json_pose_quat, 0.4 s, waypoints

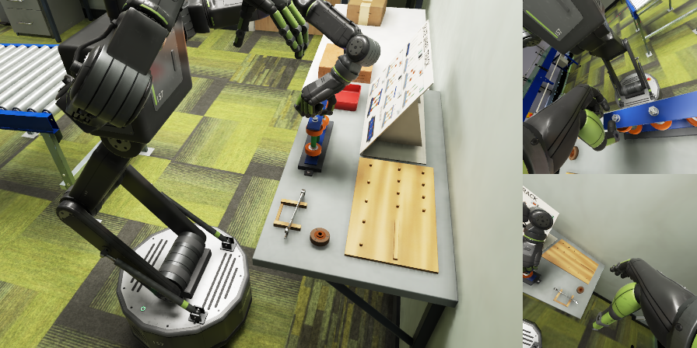R 406 -136 1281, 0 0 -100, 100 0 0, 96, tips 15 -12 123, 21 106 124, 4 106 125, -13 107 122, -28 104 102. L 458 126 960, 0 1 -100, 95 32 0, 11, tips 17 -28 106, 17 -65 108, 6 -43 74, -10 -41 66, -22 -39 59. Base. Camera 595 -816 1599, -22 71 -67, 96 27 -3
{"right": {"position": [0.406, -0.136, 1.281], "rotation": [0.001, -0.707, -0.707, 0.000], "gripper": 0.096, "thumb": [0.015, -0.012, 0.123], "index": [0.021, 0.106, 0.124], "middle": [0.004, 0.106, 0.125], "ring": [-0.013, 0.107, 0.122], "little": [-0.028, 0.104, 0.102]}, "left": {"position": [0.458, 0.126, 0.960], "rotation": [0.003, -0.581, -0.814, -0.004], "gripper": 0.011, "thumb": [0.017, -0.028, 0.106], "index": [0.017, -0.065, 0.108], "middle": [0.006, -0.043, 0.074], "ring": [-0.010, -0.041, 0.066], "little": [-0.022, -0.039, 0.059]}, "base": [0.000, 0.000, 0.000]}

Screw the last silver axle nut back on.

{"right": {"position": [0.405, -0.135, 1.281]}, "left": {"position": [0.461, 0.128, 0.957], "rotation": [0.000, -0.177, -0.984, 0.000], "index": [0.017, -0.065, 0.107], "middle": [0.006, -0.044, 0.074], "ring": [-0.010, -0.041, 0.065], "little": [-0.021, -0.039, 0.059]}, "base": [0.000, 0.000, -0.001]}
